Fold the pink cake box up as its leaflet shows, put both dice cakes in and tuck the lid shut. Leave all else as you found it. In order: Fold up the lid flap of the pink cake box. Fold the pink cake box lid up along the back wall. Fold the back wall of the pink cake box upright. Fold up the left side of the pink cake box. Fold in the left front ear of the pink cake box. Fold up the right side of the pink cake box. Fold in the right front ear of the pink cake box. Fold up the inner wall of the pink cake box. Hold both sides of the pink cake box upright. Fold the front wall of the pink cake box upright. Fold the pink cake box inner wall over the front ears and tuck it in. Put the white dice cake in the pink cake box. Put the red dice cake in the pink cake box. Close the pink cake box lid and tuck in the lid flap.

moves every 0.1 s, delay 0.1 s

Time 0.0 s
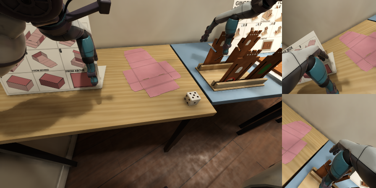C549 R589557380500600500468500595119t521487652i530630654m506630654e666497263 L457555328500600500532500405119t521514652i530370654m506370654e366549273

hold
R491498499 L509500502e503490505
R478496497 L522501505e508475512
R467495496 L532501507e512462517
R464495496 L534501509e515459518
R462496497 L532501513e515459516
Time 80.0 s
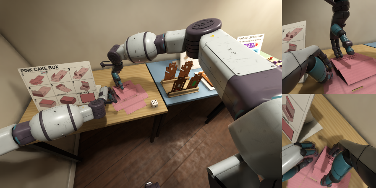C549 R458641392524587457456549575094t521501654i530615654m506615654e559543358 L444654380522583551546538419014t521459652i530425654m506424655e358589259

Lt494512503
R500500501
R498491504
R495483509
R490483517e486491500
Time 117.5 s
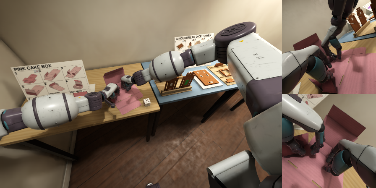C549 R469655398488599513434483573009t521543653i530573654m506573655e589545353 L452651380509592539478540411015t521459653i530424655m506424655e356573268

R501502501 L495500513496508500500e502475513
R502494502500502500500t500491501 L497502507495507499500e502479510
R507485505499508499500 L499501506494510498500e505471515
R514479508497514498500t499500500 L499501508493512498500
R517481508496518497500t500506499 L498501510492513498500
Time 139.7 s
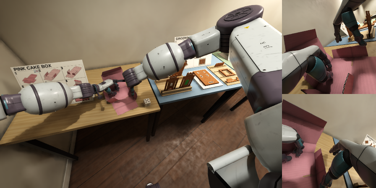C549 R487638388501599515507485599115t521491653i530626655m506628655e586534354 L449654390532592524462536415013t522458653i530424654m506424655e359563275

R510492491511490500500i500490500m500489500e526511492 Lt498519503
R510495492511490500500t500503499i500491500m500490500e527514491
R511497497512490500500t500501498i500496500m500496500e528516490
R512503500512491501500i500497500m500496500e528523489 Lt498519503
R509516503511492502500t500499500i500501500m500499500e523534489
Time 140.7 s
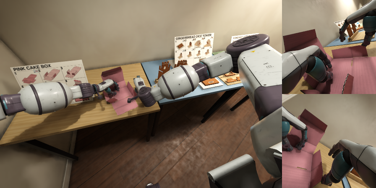C549 R491644388491588547483452586085t521505654i530610654m506611655e602554348 L448654389532592524461536415013t521458653i530424654m506424655e358562275

R480504489506494502500t500499500i500499500m500500499e487509504
R477502487507493502500t500497499i500502499m500502500e485508505
R476500491505494502500t500498499e484506505 Lt498520503
R475499498503495501500e484504505
R476497506t501499500e484500505
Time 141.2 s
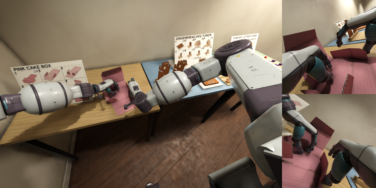C549 R481646384484583554476444579085t521505653i530610655m506611655e594559350 L448654390532592524461536415013t521458653i530424655m506424655e358563275

R478496510e484499506
R483496514e486498505
R486499514500499500500t502501500e489499504
R489499518e491498503 Lt498521503
R491502518t501502500e492499502
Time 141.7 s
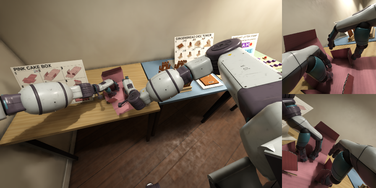C549 R471644389482582555474443578087t521504653i530611654m506611655e587558353 L449654390532592524461536415014t521458653i530424655m506424655e359563275

R494503519e495500502
R497503518e497500501
R500504514e499501500
R500502508t500501501 Lt498521502
R500501490
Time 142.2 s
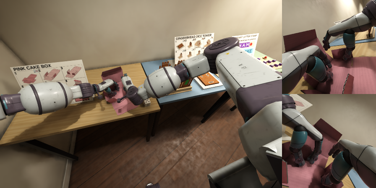C549 R469645397482582554474443578086t522505653i530611654m506611655e585558353 L449654390532592524461536415014t521459653i530424655m506424655e358562275

R499500472e499504500
R497496461e497503500
R497493458e496503501
R501493456499501500500t499500499e499504500
R507498453498501499500e502506499
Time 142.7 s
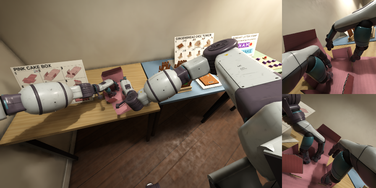C549 R468643384481582555474442577085t522506654i530611654m506611655e585559353 L449654390532592524461536415015t522460652i530424655m506424655e359563275

R514501452497500499500e506508496 Lt498520504
R519505452497500499500t500499500e509510495
R520510460497500499500e509511495 Lt498519504
R516512471e506510496
R509509485498500499500e503507498
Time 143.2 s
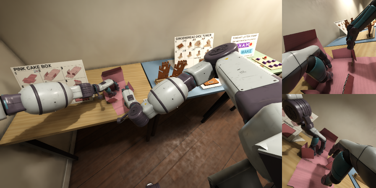C549 R476644360482584552474445580085t521505653i530611654m506611655e588563352 L448654390532592524461536415014t521459653i530424655m506424655e358563275

Re501503499
hold
hold
hold
hold
hold
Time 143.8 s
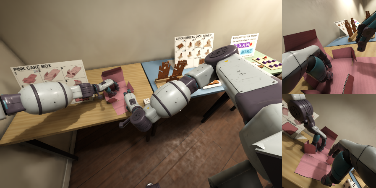C549 R478646356483585550473447581085t521505653i530611654m506611655e589565351 L449654390532592524461536415014t522459653i530424655m506424655e358562275

R499501501 Lt499520502
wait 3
Lt498520503
hold
R500502501
R500505501500499500500
R500508502
R499511502
R498509502
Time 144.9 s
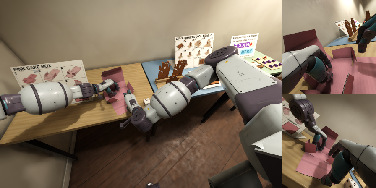C549 R478647356482585550473447580085t521505653i530611654m506611655e589565350 L449654390532592524461536415014t522459652i530424655m506424655e358563275

R498506502
R498503505 Lt498519503
R496503508e496498502
R495503511e495497502
R494503512
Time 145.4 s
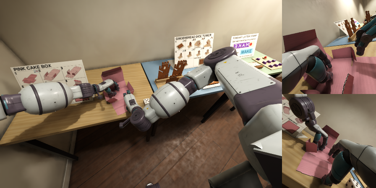C549 R477649357482585550473447580085t521506653i530611654m506611655e588566351 L448654390532592524461536415014t521459652i530424655m506424655e358563275

R495503511
R496503509
R496502509t502502501
R497501508 Lt499519504
R498499507t503506501
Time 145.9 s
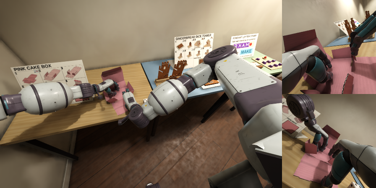C549 R475648361483586549472448581091t520499653i530611654m506611655e587565351 L448654390532592525461536415014t521459652i530424655m506424655e358563275

R499496505t503509501
R498491505501500500500t503511501e499493502 Lt499520503
R497488507t503512501e499490502
R495487509500501500500t503513501e499489502
R494486511499501500500t504515501e499490502
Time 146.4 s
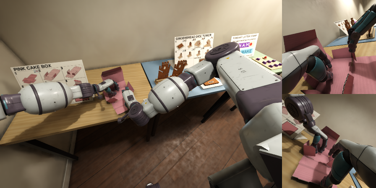C549 R475645361483586548471449581093t520498653i530611654m506611655e588562352 L448654390532592524461536415013t521458653i530424654m506424655e358563275

R492486514t504517501e499489502
R492487517500500500500t505518501e499490502
R490489521500501500500t505519501e498490502 Lt500521502
R489493523500501500500t505518501e496492503
R488497525500501501500t505516500e494495503
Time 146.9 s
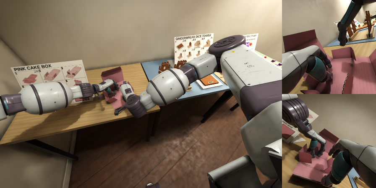C549 R472638366485588545471452583087t520503653i530611654m506611655e588556353 L448654390531592525461536415013t520458653i530424654m506424655e358563275

R489502524e493498503
R490501520500500500500t501498500 Lt501520503
R492499515t497490500
R493502512t497488500
R493507512t497490500
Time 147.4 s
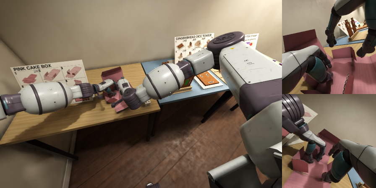C549 R467637376485589544471453584078t524513653i530611654m506611655e586553354 L448654390532592524461536415014t522459652i530424655m506424655e359563275

R494508510
R496505506
R502497498500501501500e500498500
R509489489500503501500e504495499
R511488487500504500500 Lt500519503
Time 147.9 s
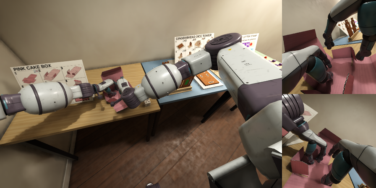C549 R466638378485588544472453584085t522505653i530611654m506611655e584554354 L448654390532592524461536415014t522459652i530424654m506424655e359562275

R506494492 Lt500519504
hold
hold
R499501502
Lt500519503
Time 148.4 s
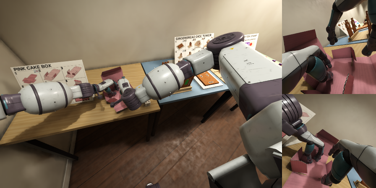C549 R469635375486588545475453585085t522505653i530611654m506611655e585553354 L448654390532592524461536415014t521459653i530424655m506424655e359562275

hold
R504497503499502500500t500504500i500496500m500497500 L500506499
R513490506496505499500t500507500i500492500m500493500 L500495499
R519485510493508499500t500510500i500490500m500490500e514485497 L500486500499501501500
R521487512492509499500t500511500i500489500m500489500e514484497 L500482502499504504500t500513501
R519492515492509499500t500511500i500489500m500489500e511487497 L501481503498507506500t500495499
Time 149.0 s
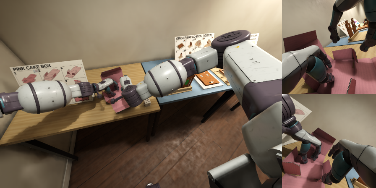C549 R472632375489590542478456587076t522510653i530605654m506607655e589550352 L449652389531592524461535415025t522470656i530424654m506424655e358559275

R518499517491508498500t500510500i500489500m500489500 L500483502498509507500t500486498
R516501520490508499500t500509500i500489500m500489500 L499484503498509506500t500485498
R514503520490507499500t500509500i500489500m500489500 L500487502499510505500t500489498
R514503521490507499500t500509500i500489500m500489500 L500487502499510504500
R514504521491507499500t499510500i500489500m500489500e505494498 L500487502500510504500
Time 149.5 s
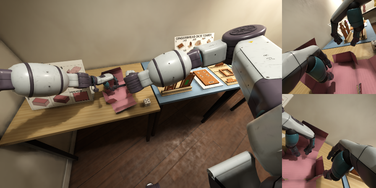C549 R481629383496596529491471595044t522525653i530588655m506590655e595545351 L448643390525595519448530420018t522463654i530424654m506424655e365534285

R514507520491508499500t499510500i500490500m500489500e503495499 L500487502500510504500
R514511519491508499500t500511500i500495500m500494500e502498499 L501489502501511503500
R512517518490507500500t500502499m500498499e500504500 L501489503501510503500
R510524516491506500500t501509497i500492498m500495498e498508501 L501489503501510503500
R506531513492506500500t500501500i500498500m500498500e494513502 L503490502501511503500
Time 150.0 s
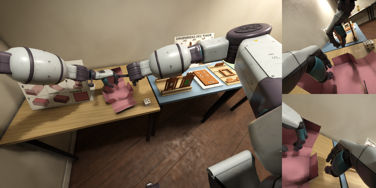C549 R488633393500599513503487599015t521539654i530575655m506575655e596544350 L448637391523596516432528432015t522460653i530424655m506424655e373520291

R503533510494505500500t500501500i500499500m500499500e491515502 L502488503501511502500e513486507
R500526507496504501500t500507499i500496499m500499500e491512502 L501491502501508502500e508492504
R500516502t500500501i500502500m500501500 L499497500500504501500e503497502
Rt500501500i500499500m500499500 Le501500501
Rt500497501i500504501m500501500 L500500500
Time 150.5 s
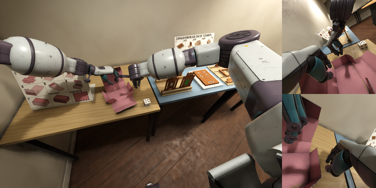C549 R490647398500600501512499599005t522545652i530569654m506572654e593550351 L449631392521597515421526444015t522460653i530424655m506424655e378514294

hold
hold
hold
L500501500
R500500499 L501501499
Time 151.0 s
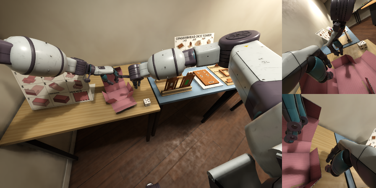C549 R490647398500600502512498599009t522543653i530573654m506573654e593550351 L449631392521597515421526445015t522460653i530424654m506424655e378514294

hold
hold
hold
Li500499500
Lt499510502i500486501m500495500
R500501500 Lt499536502i501457498m499475501
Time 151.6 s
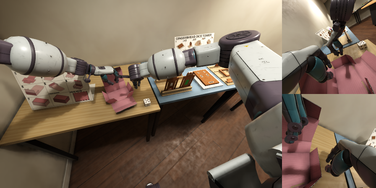C549 R491647398500600502512498599009t522543653i530573654m506573654e594550351 L449631392521597515421526445015t522460653i530424654m506424655e378514294

Lt499562493i500436488m499441492
Lt498569480i500436479m500429481
Lt498549478i499460481m501443477
Lt499527482i500482488m501470483
Lt502510491i500491492m500488491
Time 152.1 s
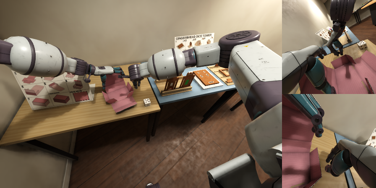C549 R491647398500600502512498599009t522543653i530573654m506573654e594550351 L449631392521597515421526445119t519534641i530350638m505352640e378514294

Lt502505494i500494495
hold
hold
L498502499500500499500
R498502496 L488510495503501496500e476527486
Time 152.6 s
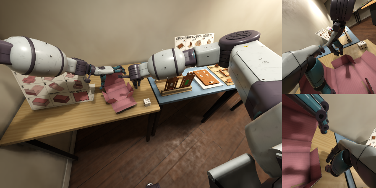C549 R491647398500600502512498599009t522543653i530573654m506573654e594550351 L449631392521597515421526445119t521544630i530340630m506340631e378514294

R495504493 L477520491505502492500e460549474
R491505491 L475532491506502490500e462562475
R487502492 L485535496506501491500
R487500493 L500525502
R490500495 L511509506
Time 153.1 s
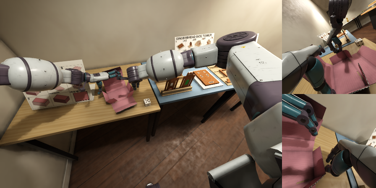C549 R488648395500600502512498599009t522543653i530573654m506573654e592551352 L443641389532592521423538449119t521544630i530340630m505340631e366535286

R492499495 L517499508499501502500
R493502495 L518503505497502505500t501500500
R493502496 L518507506494502509500
L515509508493502511500t502500500
R499501500 L511508506495501508500
